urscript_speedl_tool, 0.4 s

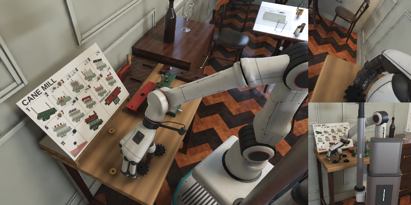R -48 770 376, 2 100 -4, -70 -1 -71, 50, tips 21 30 177, 34 101 178, 9 102 178, -14 57 91, -30 56 82. Camera 792, 0 73 69, 100 0 0

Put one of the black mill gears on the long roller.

speedl(in_tool([0.001, 0.000, -0.006, 0.00, 0.00, 0.00]), a=5)
rq_move(193)
set_thumb([0.003, 0.013, -0.004])
set_index([-0.003, -0.009, -0.003])
set_middle([-0.002, -0.008, -0.003])
set_ring([0.000, 0.003, -0.012])
set_little([0.002, 0.003, -0.008])
